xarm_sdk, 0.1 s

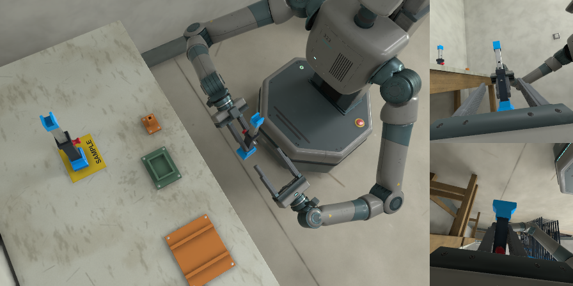R 558 37 624, 0 85 -53, -100 0 1, 30. L 556 126 658, 1 -94 35, -100 -1 1, 90. Base. Camera 1059 330 1914, -29 -27 -92, -77 64 6
right.set_servo_cartesian([557.7, 36.7, 623.7, 179.2, 58.1, -90.8])
right.set_gripper_position(198)
left.set_servo_cartesian([556.1, 126.0, 657.5, 1.1, -69.4, 89.7])
left.set_gripper_position(600)
base.move(0.0, 0.0, 0.0)

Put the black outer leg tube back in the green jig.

right.set_servo_cartesian([557.4, 37.0, 648.7, 179.3, 58.3, -90.8])
right.set_gripper_position(0)
left.set_servo_cartesian([555.9, 126.3, 681.5, 1.0, -69.4, 89.7])
